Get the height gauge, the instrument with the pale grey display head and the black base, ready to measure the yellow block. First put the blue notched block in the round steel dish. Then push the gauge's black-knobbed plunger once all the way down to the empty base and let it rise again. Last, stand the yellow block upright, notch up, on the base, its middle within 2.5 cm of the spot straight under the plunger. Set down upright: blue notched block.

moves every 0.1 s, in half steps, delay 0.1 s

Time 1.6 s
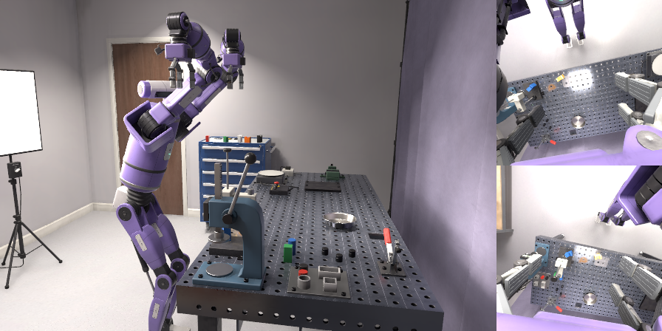C511 R433498621500600500519500598128e455477690 L481497710500600499518501598128e471476784

hold
R503506500 L503506500
R506520500501500501500e510520498 L506522500500500503500e510520498
R507534498500500503500e515538495 L507538498e515538498
R507546498e520548494 L507548498e518548498
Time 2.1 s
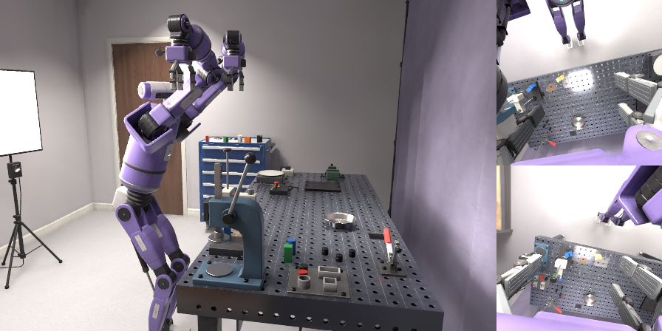C511 R434502621499600500519500598128e457482690 L482502710498600499518501598128e473481784

R503548500500500500500e517546496 L501548499e513544504
R497546500e514544497 L497546500e510542504
R494540500e507538498 L496538502e507540501
R496538502e497530506 L496536502e506538500
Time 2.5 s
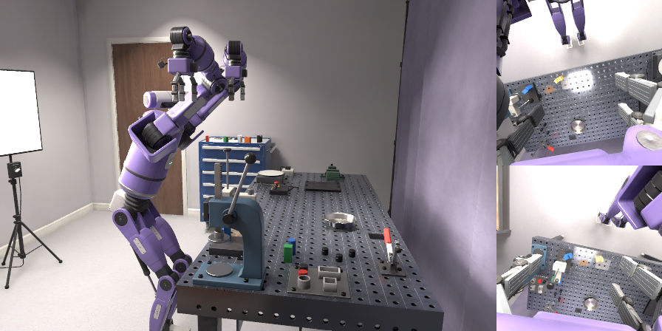C511 R434513621499600500519500598128e460492689 L482512710499600499518501598128e476491785

R499538501e491524510 L499538501e506538500
R500538500e492526509 L500538500e506538500
R497536500e497530503 L497534500e504538498
R497536500e499532501 L497536500e504538498
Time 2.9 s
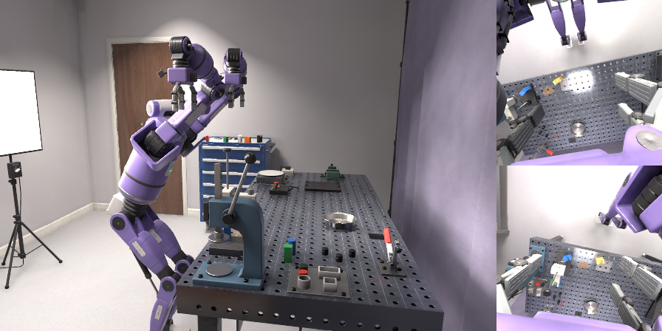C511 R434522621499600500519500598128e459498691 L482521710499600499518501598128e477500785

R497538500499500499500e493528507 L497538500e506540500
R497534500e492526506 L497534500501500499500e504538498
R496522502e494526500 L496522502500500497500e501530496
R497510500500500500500
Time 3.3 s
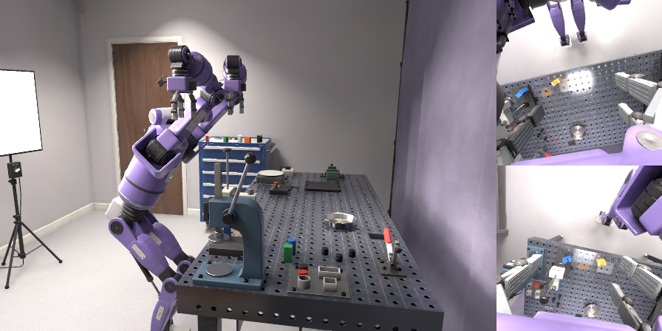C511 R433529621499600500519500598128e458504692 L481528710500600499518501598128e478508785

R497502500 L497500500
hold
hold
hold
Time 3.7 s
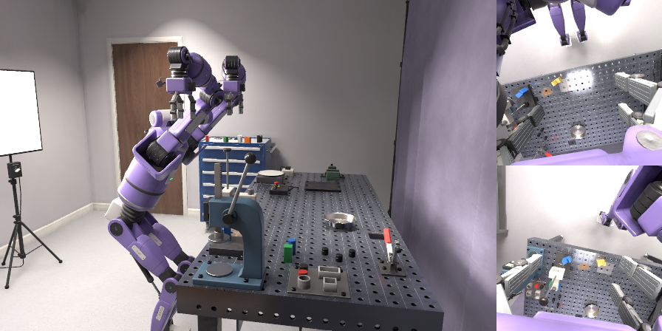C511 R433529621500600500519500598128e457504692 L481528710500600499518501598128e478508785

L507514498499502499460
L513526498497504497460
L520540496496506496460e508514518
L525550493495506493500e505512521
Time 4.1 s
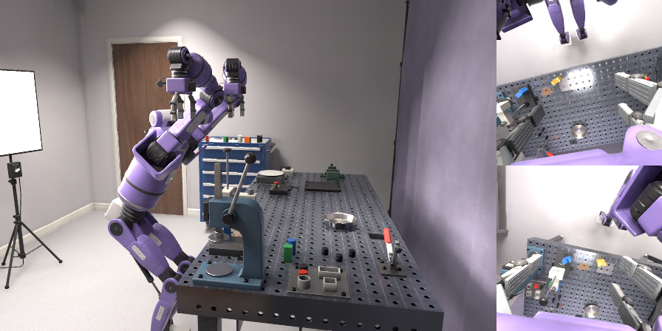C511 R433529621500600500519500598128e457505692 L483533710502600497521502598126e479510787

L525558490495508493460e504512525
L524562489493508493470e498508528
L525568488491508492500e498508528
L528570488493510490500e498508526
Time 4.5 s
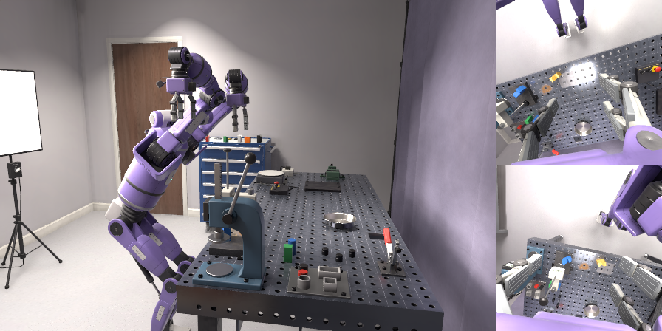C511 R433529621500600500519500598128e457505692 L489547707508599492527506596085e479512792

L525572488493510490500e499508521
L522574485493510490500e499506518
L520572481491510492500e500504511
L522570479491510492500e502504507
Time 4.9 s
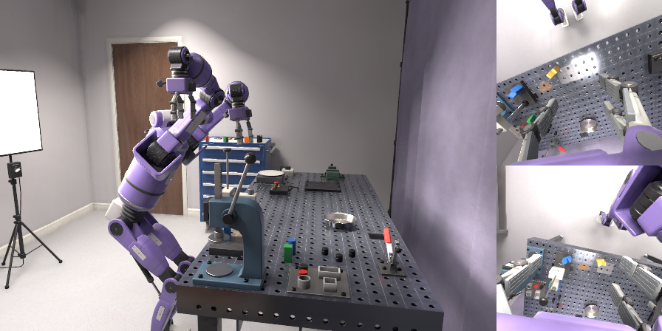C511 R433529621500600500519500598128e457505692 L494564704514598486536508593085e479513796

L522568479493508490500e503504500
L522564479494508492500e506506497
L517556478493508493500e504502493
L516548480493508493500e500496492
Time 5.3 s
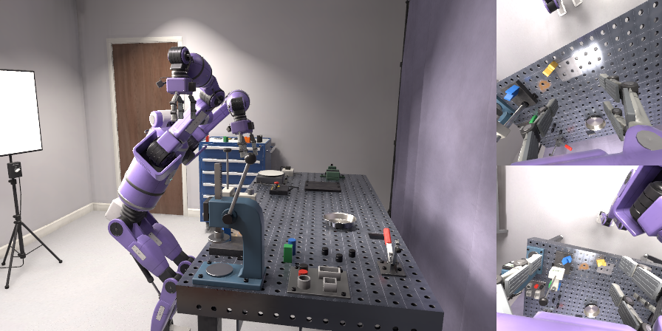C511 R433529621500600500519500598128e457505692 L499578699518596480542511590085e480514795

R500500500 L511538485e501498493
L504526490497504497500
L503512494
L500502500499500499500
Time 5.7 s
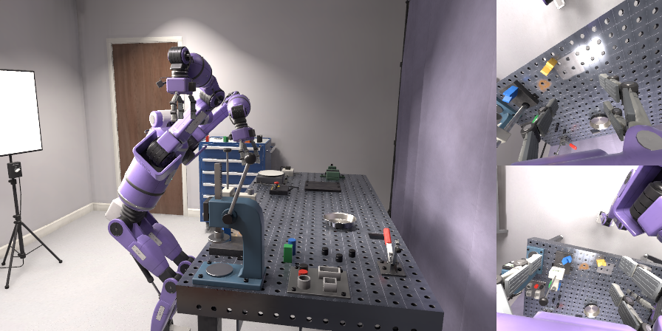C511 R433529621500600500519500598128e457505692 L500585697520595477546512588085e481515794

L500500500
hold
hold
hold
hold
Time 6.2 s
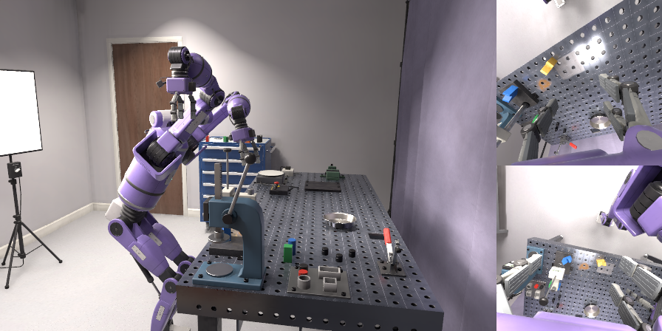C511 R433529621500600500519500598128e457505692 L500585697521595477545512588085e481515794

hold
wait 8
R510502493500500500460
R521502484501500499460
R532504475501500499460
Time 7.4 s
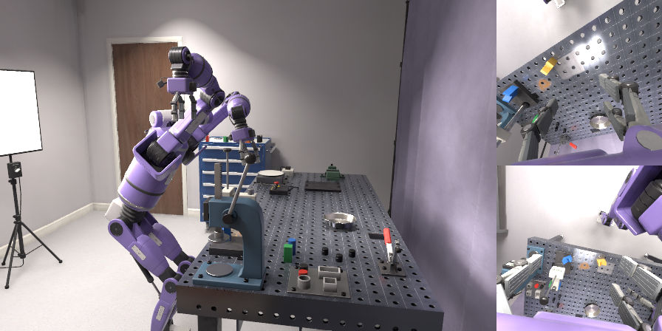C511 R435529619500600500519500598128e458505690 L500584697521595477545512588085e481515794

R538504470
R545504466500500500460e505502480
R551506463500500500460e501498482
R552506461499500499460e500498476
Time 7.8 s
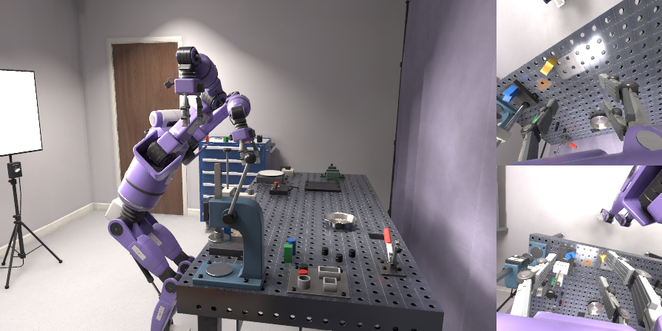C511 R445530612500600501519499598088e460506685 L500584697521595477545512588085e481514794

R555506458499500499460e502500472
R555506458499500499460e499498469
R551506460499500499460e497498470 L500500500
R545504466500500497460e499500472
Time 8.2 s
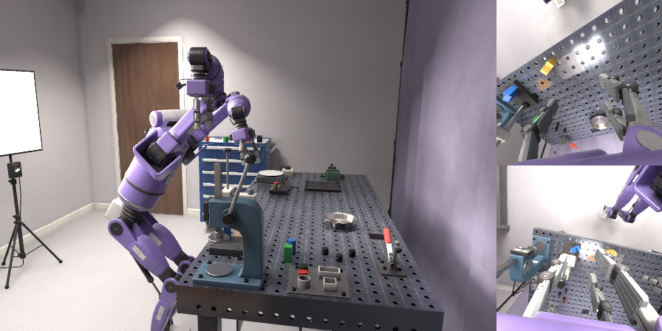C511 R457531603499600501519500598030e460506678 L500585697521595477545512588085e481515794

R537504472500500497470e495496476
R527504479e495496485
R518502487
R510500493
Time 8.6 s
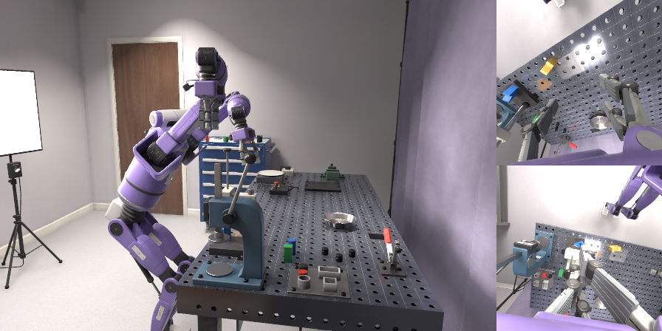C511 R464532598500600501519499598000e460506673 L500584697521595477545512588085e481514794

hold
hold
hold
hold
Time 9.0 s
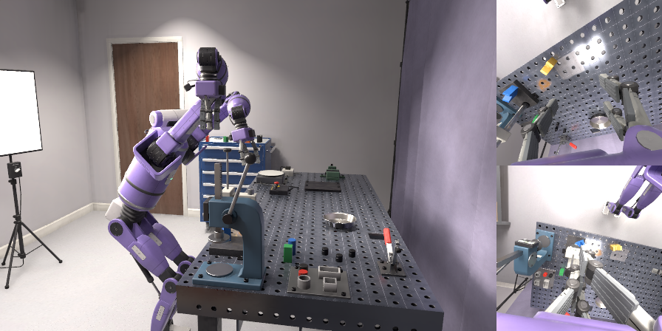C511 R464532597501600501519499598000e460506673 L500585697521595477545512588085e481514794

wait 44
E508503
E529509
E554517
E566520
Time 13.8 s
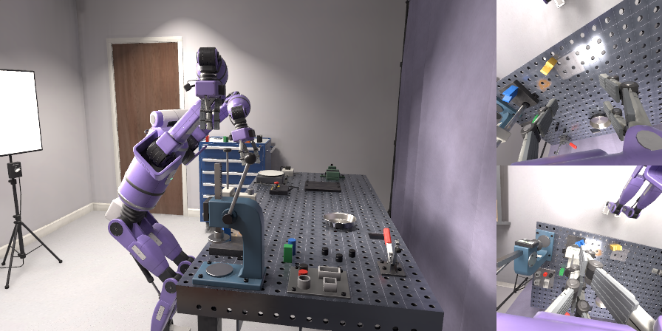C511 R464532597501600501519499598000e460506673 L500585697521595477545512588085e481514794

E555517
hold
hold
hold
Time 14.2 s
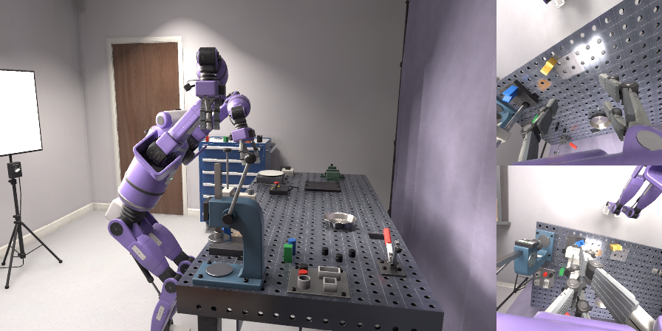C511 R464532597501600501519499598000e460506673 L500585697521595477545512588085e481514794

hold
hold
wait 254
L498514489498504497500e509510495
L496528477496508493500e509506488
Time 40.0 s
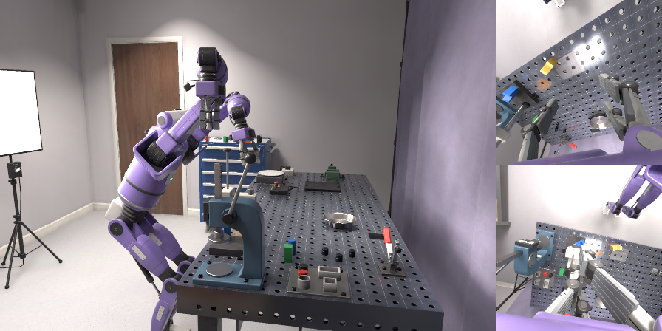C511 R464532597501600501519499598000e460506673 L500585697521595476546512588085e482515794

L495532475493508492500e505500485
L493528476493508492500
L490530476493508492500
L500500500500500500500
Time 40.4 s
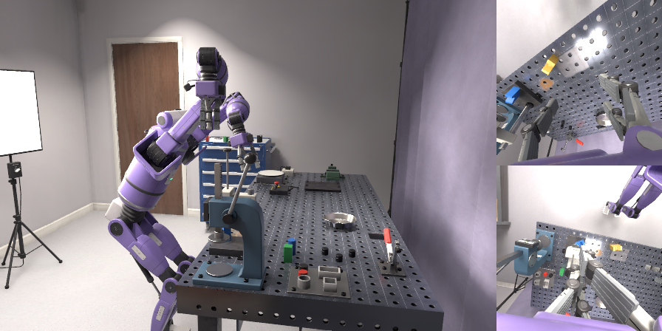C511 R464532597501600501519499598000e460506673 L499592691525592471552513584085e483516790

hold
hold
hold
hold
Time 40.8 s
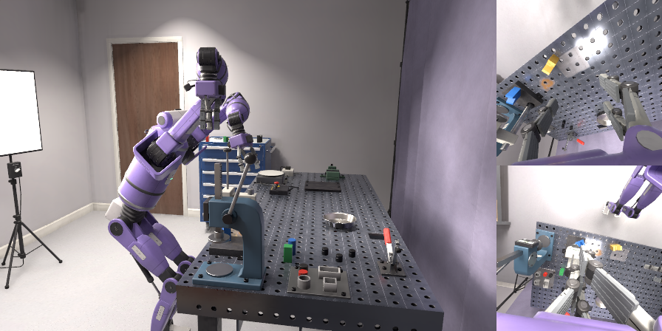C511 R464532598501600501519499598000e460506673 L499591692524593471551513585085e483516791

hold
hold
hold
hold
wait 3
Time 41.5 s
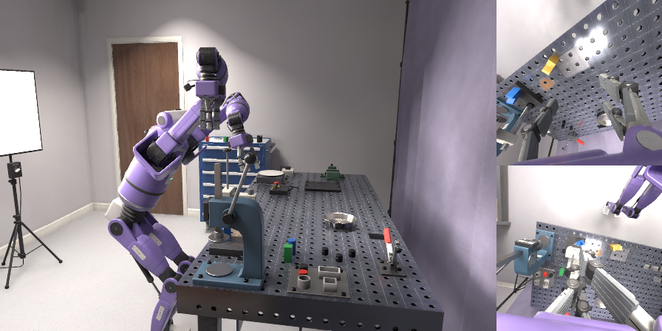C511 R464532597501600501519499598000e460506673 L499591692524593472551513585085e483516791

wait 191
R489502493499500498500
R476506484499502494500
R467510475498504492500e499500487
R458514469497504490500e504508479
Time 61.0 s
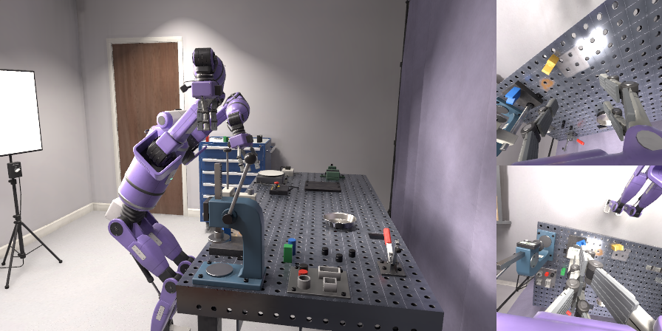C511 R460533594504600499520500598000e459505671 L499591692524593472551513585085e483516791

R455520464496504489500e497502476
R449524456495504487500
R443528450494506485500e489496462
R438530446494506485500e493504453
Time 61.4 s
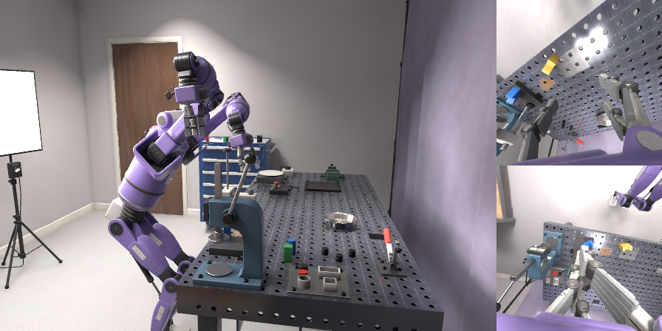C511 R448539585515599496524501597000e457505664 L499591692524593471551513585085e483516791

R441530447493506483500e487502450
R444530447493506483500e490510443
R444528447494506485500e484508442
R445530446494506485500e477506441
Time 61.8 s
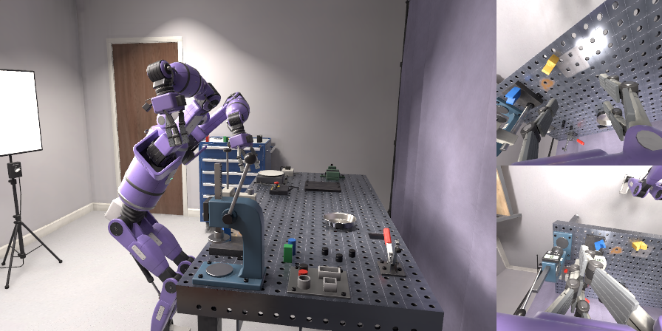C511 R435545572527596490528502596000e454506651 L499591692524593471551513585085e483516791

R447532445494506485500e478512439
R449532444494506485500e474514436
R451534445493506483500e468512438
R451536445493506483500e465512440
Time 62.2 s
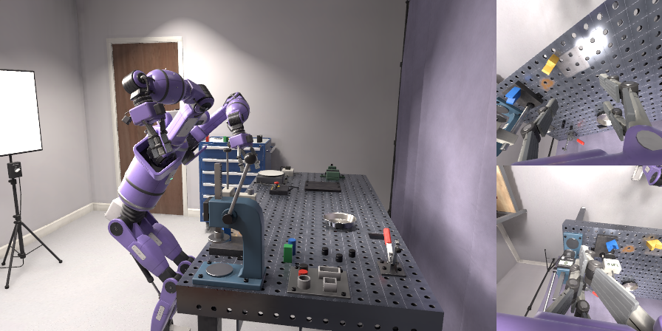C511 R424553560538591485533502594000e448509637 L499591692524593471551513585085e483516791

R452536442493506483500e462514439
R456538440494506485500e461522437
R458540441494506485500e460526440
R461542442493506483500e458528441
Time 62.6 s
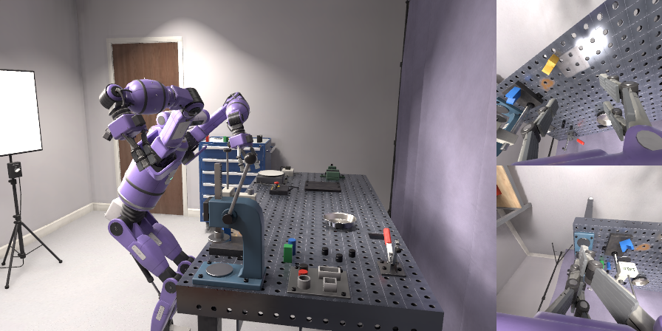C511 R414561547548585479537502593000e438513623 L499591692524593472551513585085e483516791

R459540443493506483500e457532442
R457540442493506483500e450530446
R458542441493506483500e446532448
R460542440493506483500e445536449
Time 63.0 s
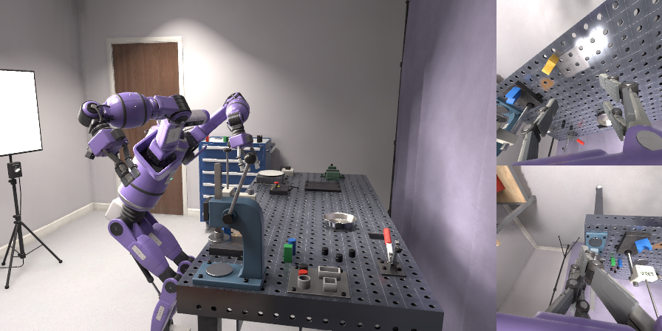C511 R404570533558577473541501591000e427520610 L499591692524593471551513585085e483516791

R461542437493506483500e444542452
R464542438493506483500e441542456
R468542442494506485500e445542462
R473540446494506485500e449542468
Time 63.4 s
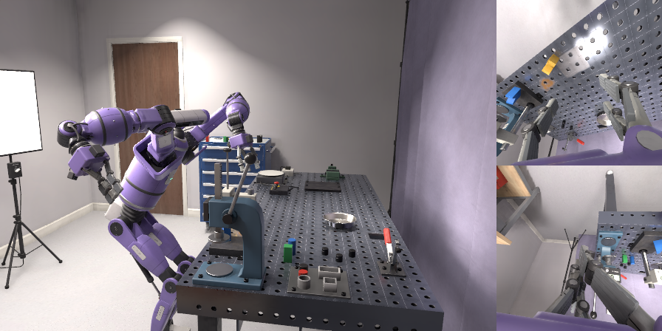C511 R396580520566568467545500590000e414530600 L499591692524593471551513585085e483516791

R477534453495506487500e456542472
R481528460495504491500
R487520470496504493500
R492512482497504495500
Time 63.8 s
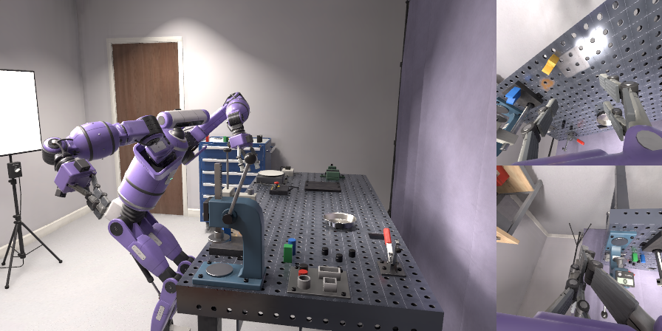C511 R392586511570562463547499588000e404538595 L499591692524593472551513585085e483516791

R497506490498502497500
hold
hold
hold
E502497
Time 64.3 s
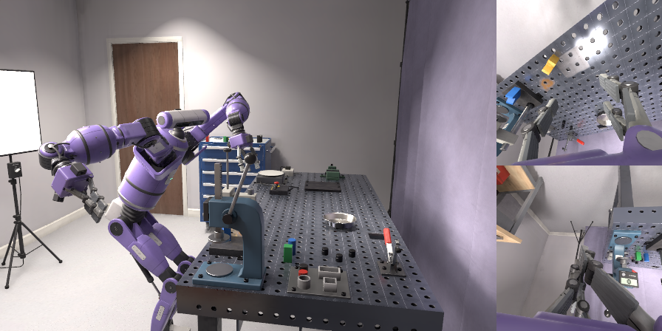C511 R391587509570560462548499588000e403539594 L499591692524593472551513585085e483516791

E510480
E523453
E539420
E553390
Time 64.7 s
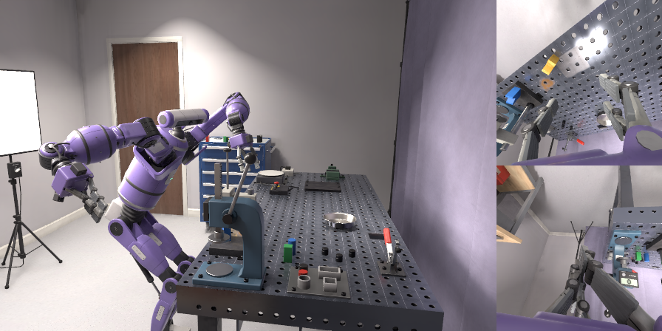C511 R391587509570560462548499588000e403539594 L499591692524593472551513585085e483516791

E564368
E570357
E570356
E565367
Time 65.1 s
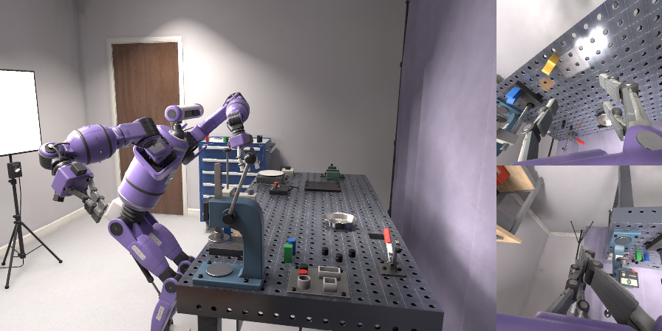C511 R391587509570560462548499588000e403539594 L499591692524593472551513585085e483516791

E554389
E539419
E522454
hold
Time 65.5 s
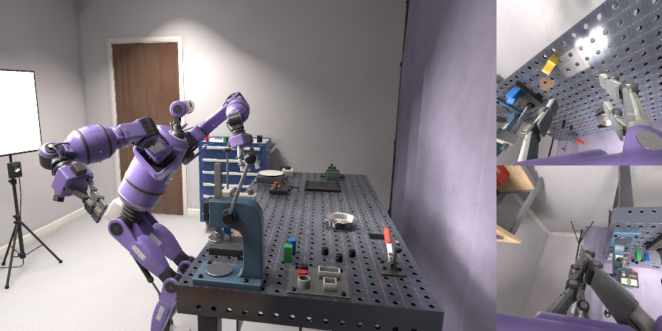C511 R391587509570560462548499588000e403539594 L499591692524593472551513585085e483516791

hold
hold
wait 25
R500502498
R500504498e504514498 L500498500e498502502
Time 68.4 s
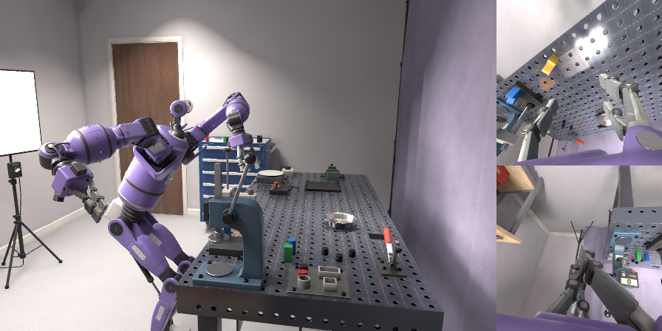C511 R391587509570560462548499588000e403539594 L499591692524593472551513585085e483516791

R500510498e506520496 Le496506502
R500514500e504520498 Le498510504
R500518500500500500500e504520498 Le498514504
R500522500e504524498 Le500518504
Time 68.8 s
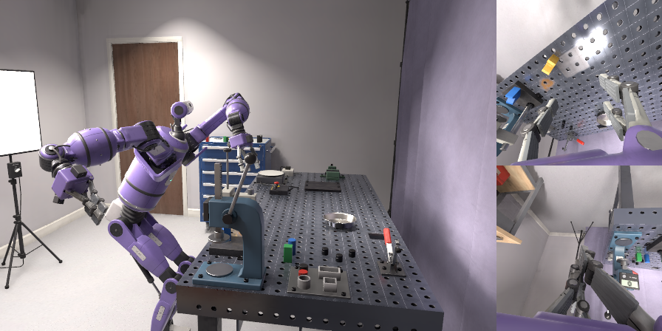C511 R391590509570560462548499588000e404543594 L499591692524593472551513585085e483518792

R500524500e504528498 Le498520504
R500528500e504532498 L500498500e498520504
R500530500e504534496 Le498524504
R500532500e504538496 Le498526504
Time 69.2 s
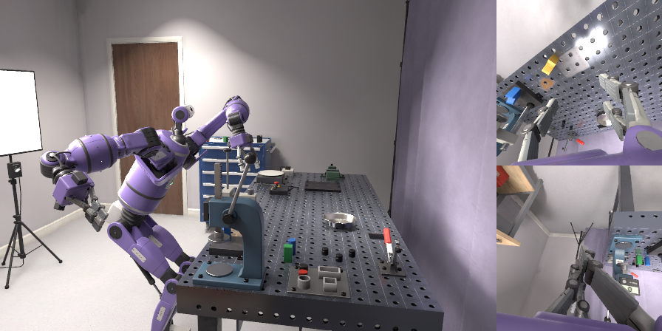C511 R391596509570560462548499588000e405550593 L499591692524593472551513585085e482523792

R502536500e506542496 Le498528504
R500538500e506544496 Le498530502
R500540500e504546496 Le500532502
R500542500e504546496 Le504536502
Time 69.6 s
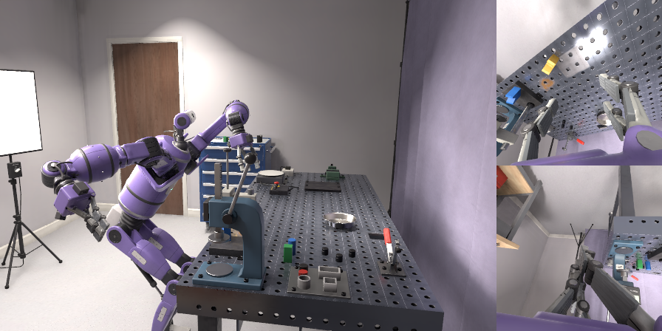C511 R391604509570560462548499588000e406560592 L499591692524593472551513585085e482529793

R500544500e504546496 Le510542501
R500544500e506548496 Le514546499
R500544500e506550494 Le516548497
R500544500e506552494 Le518548495
